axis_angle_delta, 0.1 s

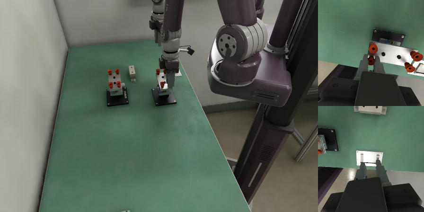R 435 -205 992, 0 0 -100, 71 -70 0, 27. L 301 33 942, -4 6 -100, 49 -87 -7, 18. Base. Camera 74 808 1554, 25 -69 -68, -94 -34 -1

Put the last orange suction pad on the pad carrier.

right position: 0.0 0.0 0.0
left position: 0.1 0.0 0.2; rotation: 0.61 -0.70 0.37 0.1; gripper: 1.0
base: 0.0 0.0 0.0
